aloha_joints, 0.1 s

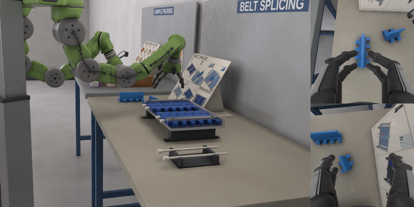R joints 20 24 42 59 150 149 150, 632 -267 120, 29 41 -87, 82 -57 0, 126, tips 18 -74 147, 18 74 147, -18 74 147, -18 -74 147. L joints -27 -4 58 81 132 133 -141, 536 -40 113, 43 -24 -87, -49 -87 0, 24, tips 18 20 147, 18 -20 147, -18 -20 147, -18 20 147. Torso joints 674. Base. Camera -735 -1425 427, 72 66 -22, 68 -73 4
[-0.471, -0.069, 1.005, 1.421, 2.309, 2.322, -2.462, 0.19, 0.018, 0.020, 0.147, 0.018, -0.020, 0.147, -0.018, -0.020, 0.147, -0.018, 0.020, 0.147, 0.343, 0.423, 0.731, 1.038, 2.623, 2.603, 2.613, 1.00, 0.018, -0.074, 0.147, 0.018, 0.074, 0.147, -0.018, 0.074, 0.147, -0.018, -0.074, 0.147, 0.674, 0.000, 0.000, 0.000]

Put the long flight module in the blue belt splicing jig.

[-0.471, -0.064, 0.989, 1.422, 2.320, 2.306, -2.450, 0.19, 0.018, 0.019, 0.147, 0.018, -0.020, 0.147, -0.018, -0.020, 0.147, -0.018, 0.020, 0.147, 0.342, 0.424, 0.729, 1.038, 2.625, 2.601, 2.614, 1.00, 0.018, -0.074, 0.147, 0.018, 0.074, 0.147, -0.018, 0.074, 0.147, -0.018, -0.074, 0.147, 0.674, 0.000, 0.000, 0.000]
